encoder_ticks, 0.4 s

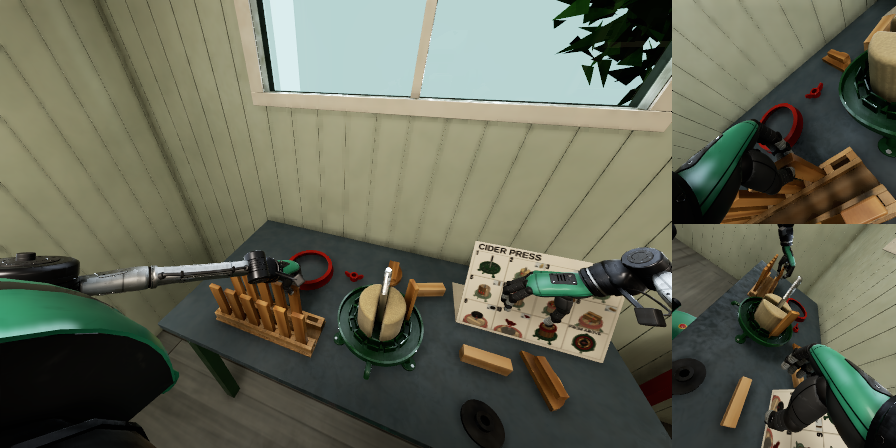R joints 55 32 -40 46 86 -84 -83, 563 -265 271, 0 0 -100, 13 99 0, 65, tips 15 6 124, 21 87 126, 4 87 126, -13 87 122, -27 89 109. L joints 35 69 -66 99 33 -37 55, 463 350 174, 0 0 -100, -100 -5 0, 9, tips 15 -34 124, 24 -57 126, 7 -58 125, -10 -40 61, -21 -40 55. Torso joints 435. Base. Camera 82 35 771, 75 32 -58, 39 -92 0
2677,2408,1598,2576,3022,1096,1099,65,15,6,124,21,87,126,4,87,126,-13,87,122,-27,89,109,2443,2835,1292,3169,2425,1625,2679,9,15,-34,124,24,-57,126,7,-58,125,-10,-40,61,-21,-40,55,435,0,0,2048

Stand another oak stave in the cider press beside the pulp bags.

2677,2408,1598,2575,3022,1096,1099,65,15,6,125,21,87,126,4,87,126,-13,88,122,-27,88,109,2476,2892,1317,3245,2495,1572,2645,0,17,-55,116,22,-47,122,6,-50,121,-10,-41,58,-21,-40,53,435,0,0,2048
